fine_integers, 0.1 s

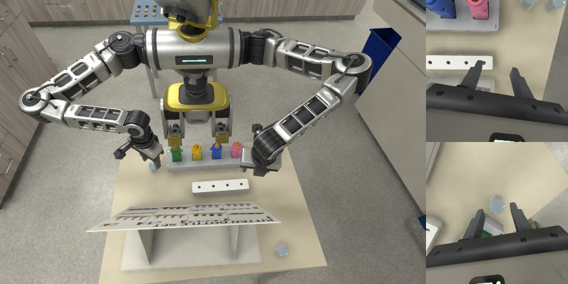R 301 -171 901, 1 0 -100, -61 -80 0, 50. L 387 182 959, -21 3 -98, 18 98 -1, 55. Base. Camera 747 8 1614, -59 6 -81, 7 100 2
30125,-17058,90084,-29751,10042,-100,5024,38699,18244,95884,-2695,-29181,-184,5524,0,0,0

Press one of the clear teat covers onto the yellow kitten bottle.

30114,-17068,90102,-29751,10044,-99,5024,42706,21596,95491,2372,-28519,380,5614,1,-1,-2
